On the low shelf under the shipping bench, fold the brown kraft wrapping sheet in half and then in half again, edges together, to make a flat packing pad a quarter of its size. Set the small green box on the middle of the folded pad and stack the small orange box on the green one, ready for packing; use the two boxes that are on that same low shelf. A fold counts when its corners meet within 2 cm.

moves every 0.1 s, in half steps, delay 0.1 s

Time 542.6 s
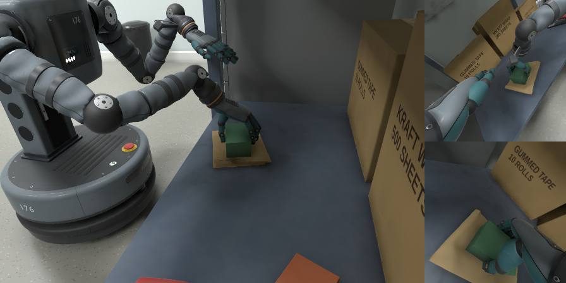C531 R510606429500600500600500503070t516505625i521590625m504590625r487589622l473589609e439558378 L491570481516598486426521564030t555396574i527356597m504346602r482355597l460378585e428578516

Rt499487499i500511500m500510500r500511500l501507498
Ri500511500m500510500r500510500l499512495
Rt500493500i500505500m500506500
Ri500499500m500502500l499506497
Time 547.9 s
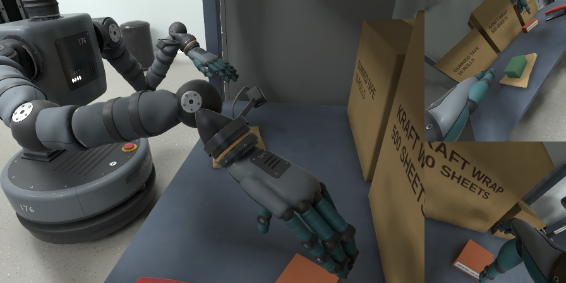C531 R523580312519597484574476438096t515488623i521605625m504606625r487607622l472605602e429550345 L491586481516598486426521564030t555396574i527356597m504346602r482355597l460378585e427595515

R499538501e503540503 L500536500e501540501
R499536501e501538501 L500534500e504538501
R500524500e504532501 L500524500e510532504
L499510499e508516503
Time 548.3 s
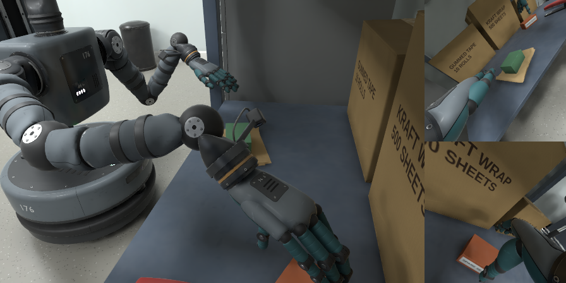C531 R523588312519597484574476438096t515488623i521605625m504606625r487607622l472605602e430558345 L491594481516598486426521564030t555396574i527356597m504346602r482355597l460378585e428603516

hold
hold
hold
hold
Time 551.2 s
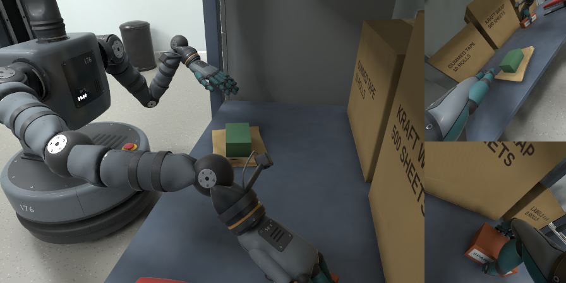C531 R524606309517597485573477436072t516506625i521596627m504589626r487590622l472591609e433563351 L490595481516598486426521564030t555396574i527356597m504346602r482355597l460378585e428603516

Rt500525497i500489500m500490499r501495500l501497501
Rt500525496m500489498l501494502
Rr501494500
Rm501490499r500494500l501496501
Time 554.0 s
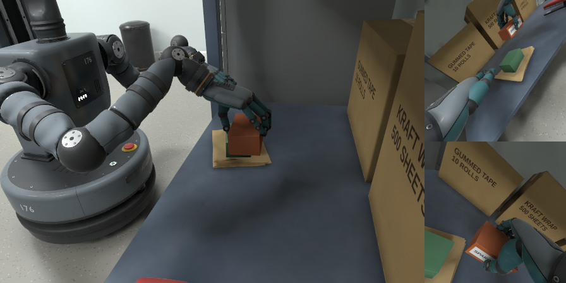C531 R512580400522597496596477483065t515508624i521589626m504588625r488588621l472591609e439564359 L490595481516598486426521564030t555396574i527356597m504346602r482355597l460378585e428603516

R488494603501480501500
R490498599501480501500
R491510583501484499500
R493524565501488499500
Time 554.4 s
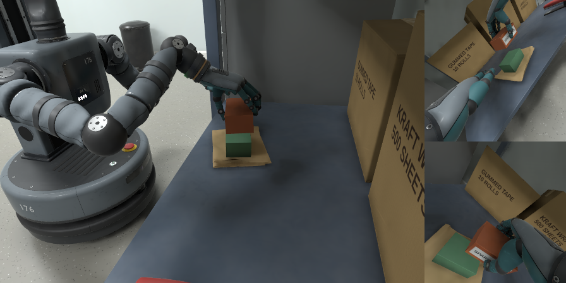C531 R510580422522597499597478497065t515508624i521589626m504588625r488588621l472591609e444564370 L490595481516598486426521564030t555396574i527356597m504346602r482355597l460378585e428603516

R495540538
R497548514
R499540501
R499528499
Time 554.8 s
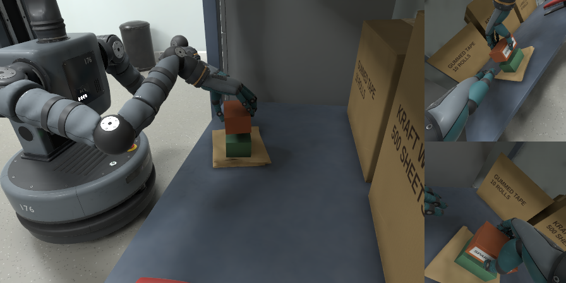C531 R509588429522597500597478501065t515508624i521589626m504588625r488588621l472591609e444568372 L490595481516598486426521564030t555396574i527356597m504346602r482355597l460378585e428603516

R499514499
hold
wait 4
R500498497
Rt498526496i500495501r500494500l501497501
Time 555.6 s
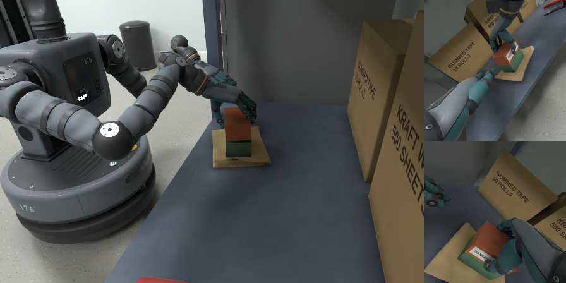C531 R509592429522597500597478501065t515508624i521589626m504588625r488588621l472591609e443570372 L490595481516598486426521564030t555396574i527356597m504346602r482355597l460378585e428603516

hold
R500498500
hold
Rt499513499i500497500m500496500r500497500l500499500
Rt500501500i500499500m500499500r501500500l500501500
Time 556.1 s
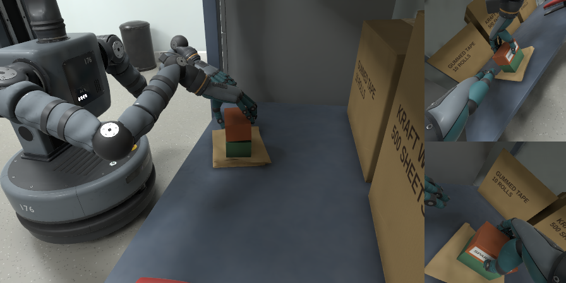C531 R509592429522597500597478501066t515508624i521590626m504588625r487588621l472591609e443570372 L490595481516598486426521564030t555396574i527356597m504346602r482355597l460378585e428603516

Rt500499500i500501500m500501500r500501500
Rt499499500i500502500m500502500r500502500l500503499
Rt499500500i500503500m500503500r500503500l500503499
Rt500499500i500503500m500503500r500503500l500504499
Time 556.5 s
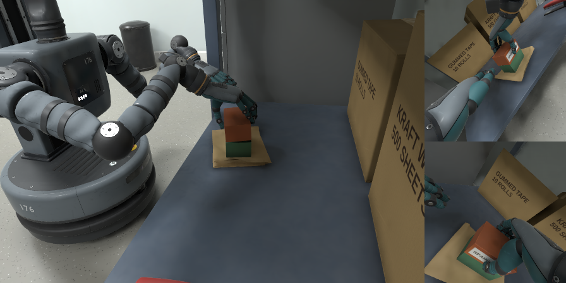C531 R509592429522597500597478501070t515505624i521591626m504589625r488589621l472591609e443570372 L490595481516598486426521564030t555396574i527356597m504346602r482355597l460378585e428603516

Rt500489500i500508500m500508500r500508500l500507497
Rt500488500i500509499m500510500r500509500l500508496
Ri500507499m500507500l499506497
Rt500497500
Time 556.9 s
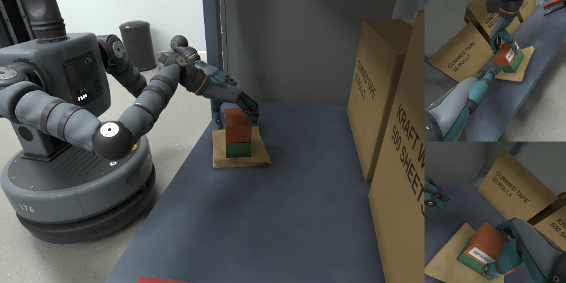C531 R509592429522597500597478501088t515496625i521599626m504597625r487597622l473597606e443570372 L490595481516598486426521564030t555396574i527356597m504346602r482355597l460378585e428603516

Ri500501500
Rt500501500i500498500
hold
hold
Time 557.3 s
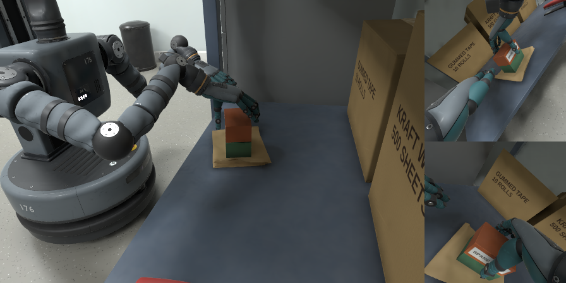C531 R509592429522597500597478501092t515493625i521601626m504600625r488600621l473597606e443570372 L490595481516598486426521564030t555396574i527356597m504346602r482355597l460378585e428603516

hold
R499482499
R499462499
R497444500e511466503
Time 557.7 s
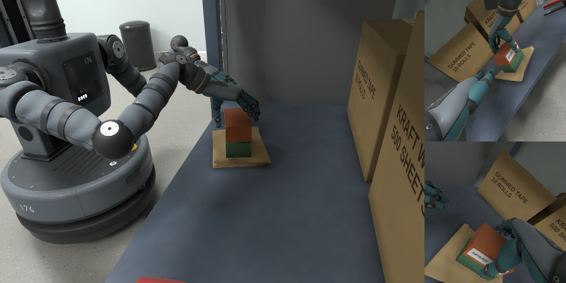C531 R509589429523597500597477501092t515494624i521600625m504600625r488600621l473597606e444569372 L490595481516598486426521564030t555396574i527356597m504346602r482355597l460378585e428603516

R494436497e511460500
R485432481
R471436464
R454458444
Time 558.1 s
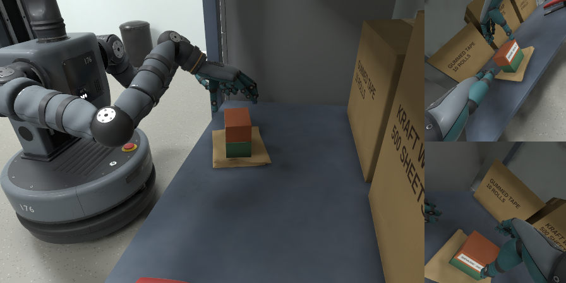C531 R506574425523597501597477500092t515493624i521600625m504600625r488600621l473597606e445560369 L490595481516598486426521564030t555396574i527356597m504346602r482355597l460378585e428603516

R442482428
R438496421
R438498421
R439500422e442506428
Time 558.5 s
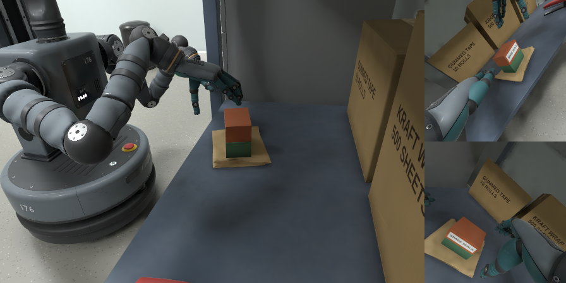C531 R493571409523597501597477500092t515493624i521600625m504600625r488600621l473597606e436563354 L490595481516598486426521564030t555396574i527356597m504346602r482355597l460378585e428603516

R441500427
R446500435
R454500444499500501500
R464500454
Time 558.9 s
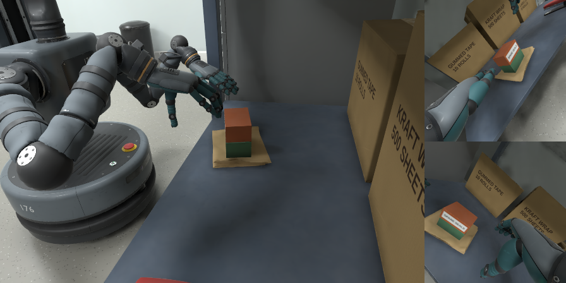C531 R483571395523597501597477501092t515493624i521600625m504600625r488600621l473597606e426564343 L490595481516598486426521564030t555396574i527356597m504346602r482355597l460378585e428603516

R471500464
R483500480
hold
hold
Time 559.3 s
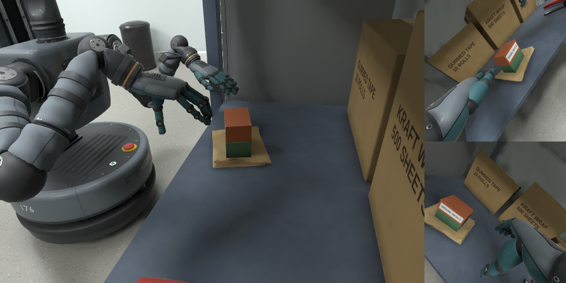C531 R478571389523597500597477501092t515493624i521600625m504600625r488600621l473597606e417564337 L490595481516598486426521564030t555396574i527356597m504346602r482355597l460378585e428603516

hold
hold
hold
hold
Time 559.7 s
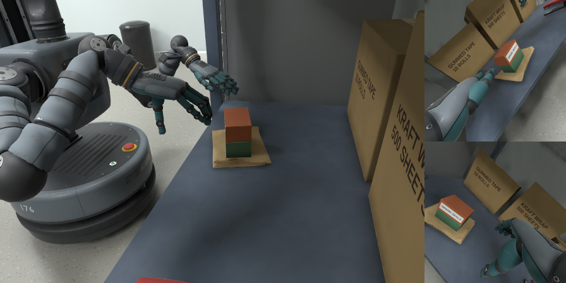C531 R478571389523597500597477501092t515493624i521600625m504600625r488600621l473597606e417564337 L490595481516598486426521564030t555396574i527356597m504346602r482355597l460378585e428603516

hold
hold
hold
hold
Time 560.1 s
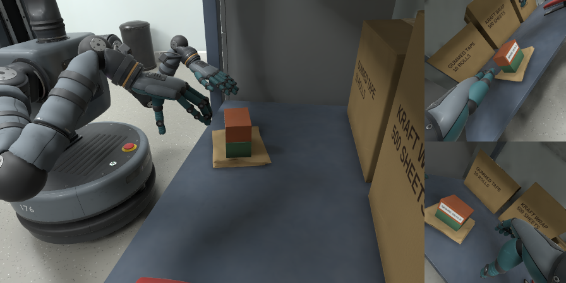C531 R478571389523597500597477501092t515493624i521600625m504600625r488600621l473597606e417564337 L490595481516598486426521564030t555396574i527356597m504346602r482355597l460378585e428603516

done
